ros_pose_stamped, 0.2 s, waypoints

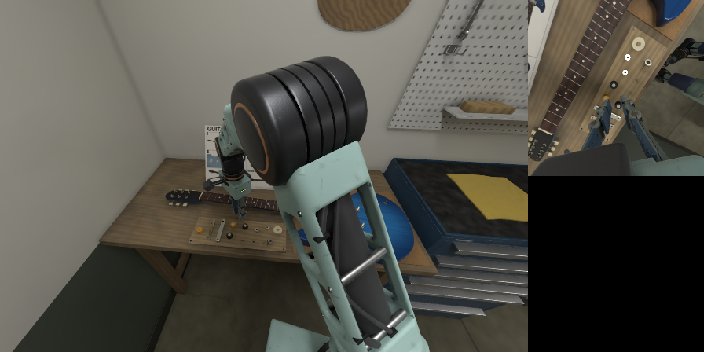R 384 354 131, -1 0 -100, -60 -80 0, 24. Base. Head 15 42. Camera 1 157 687, 72 19 -67, 26 -97 0
pose: {position: {x: 0.3843, y: 0.3536, z: 0.1307}, orientation: {x: 0.949, y: -0.315, z: -0.002, w: 0.002}}
gripper: {position: 0.0236}
base: {forward: 0.0000, left: 0.0000, turn_left: 0.000}
head: {pan: 0.262, tilt: 0.733}

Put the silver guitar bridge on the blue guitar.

pose: {position: {x: 0.3769, y: 0.3856, z: 0.1314}, orientation: {x: 0.970, y: -0.243, z: -0.003, w: 0.000}}
gripper: {position: 0.0250}
base: {forward: -0.0002, left: -0.0001, turn_left: 0.000}
